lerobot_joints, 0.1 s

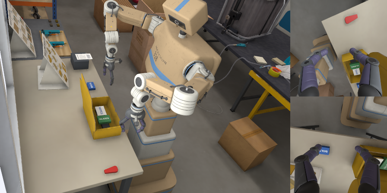R joints 98 34 -120 122 -65 -6 75, 300 -250 925, -3 -1 -100, -15 99 0, 91, tips 0 -55 146, 0 53 147. L joints 109 44 -110 121 -77 8 -30, 335 286 1014, 0 0 -100, 96 -27 0, 59, tips 0 38 146, 0 -37 146. Torso joints 585. Base. Camera 772 1043 1942, -41 -67 -62, -91 36 21
{"right_j1.pos": 98.5, "right_j2.pos": 34.3, "right_j3.pos": -120.2, "right_j4.pos": 121.7, "right_j5.pos": -65.2, "right_j6.pos": -6.0, "right_j7.pos": 75.5, "right_grip.pos": 72, "right_thumb_x.pos": 0.0, "right_thumb_y.pos": -54.6, "right_thumb_z.pos": 146.4, "right_index_x.pos": 0.0, "right_index_y.pos": 53.3, "right_index_z.pos": 146.9, "left_j1.pos": 108.6, "left_j2.pos": 43.7, "left_j3.pos": -109.8, "left_j4.pos": 120.8, "left_j5.pos": -77.3, "left_j6.pos": 7.5, "left_j7.pos": -29.7, "left_grip.pos": 46, "left_thumb_x.pos": 0.0, "left_thumb_y.pos": 38.1, "left_thumb_z.pos": 146.1, "left_index_x.pos": 0.0, "left_index_y.pos": -37.0, "left_index_z.pos": 146.3, "t1.pos": 584.6, "forward.pos": 0.0, "left.pos": 0.0, "turn_left.pos": 0.0}

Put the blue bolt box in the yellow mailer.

{"right_j1.pos": 98.1, "right_j2.pos": 43.2, "right_j3.pos": -122.6, "right_j4.pos": 121.7, "right_j5.pos": -61.3, "right_j6.pos": -16.3, "right_j7.pos": 68.8, "right_grip.pos": 73, "right_thumb_x.pos": 0.0, "right_thumb_y.pos": -54.8, "right_thumb_z.pos": 146.3, "right_index_x.pos": 0.0, "right_index_y.pos": 53.7, "right_index_z.pos": 146.9, "left_j1.pos": 110.0, "left_j2.pos": 43.0, "left_j3.pos": -115.8, "left_j4.pos": 117.1, "left_j5.pos": -72.8, "left_j6.pos": 7.2, "left_j7.pos": -42.0, "left_grip.pos": 47, "left_thumb_x.pos": 0.0, "left_thumb_y.pos": 38.3, "left_thumb_z.pos": 146.1, "left_index_x.pos": 0.0, "left_index_y.pos": -37.3, "left_index_z.pos": 146.3, "t1.pos": 583.3, "forward.pos": 0.0, "left.pos": 0.0, "turn_left.pos": 0.0}
